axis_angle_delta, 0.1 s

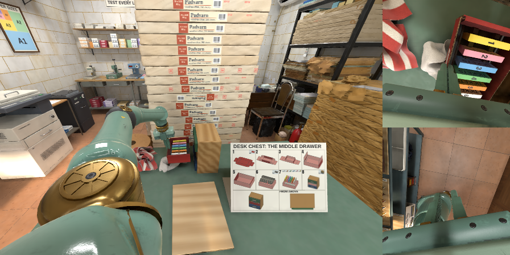R 394 -290 165, 17 1 -98, -2 -100 -1, 20. L 317 738 118, 13 -7 -99, 88 -45 15, 1. Base. Head 60 29. Camera 98 80 620, 44 76 -48, 87 -50 0

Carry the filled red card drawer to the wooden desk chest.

right position: 0.0 0.0 0.0
left position: 0.6 -0.3 0.1; rotation: -0.51 -0.86 0.00 1.5; gripper: 0.0
base: 0.0 0.0 0.0
